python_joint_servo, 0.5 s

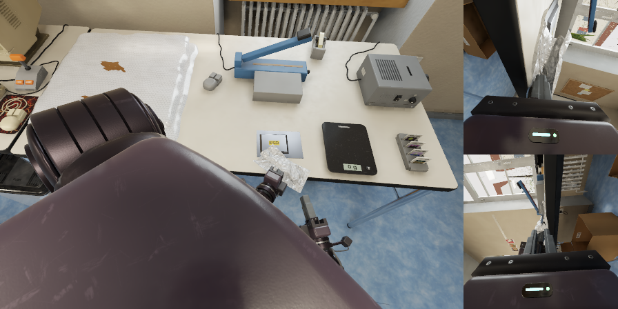R joints 24 17 -98 54 45 34 -37, 426 75 751, 50 86 5, 4 4 -100, 14. L joints -12 16 -44 80 58 1 -56, 464 203 754, 95 26 -20, 16 17 97, 0. Torso joints 762. Camera 96 51 1456, 32 38 -87, 77 -64 0
right.servo_j([0.420, 0.300, -1.702, 0.939, 0.789, 0.592, -0.641])
right.gripper.move(0.014)
left.servo_j([-0.206, 0.278, -0.762, 1.388, 1.007, 0.024, -0.975])
left.gripper.move(0.000)
torso.move(0.762)

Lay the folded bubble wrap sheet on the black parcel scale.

right.servo_j([0.409, 0.286, -1.694, 0.911, 0.791, 0.608, -0.638])
right.gripper.move(0.044)
left.gripper.move(0.001)
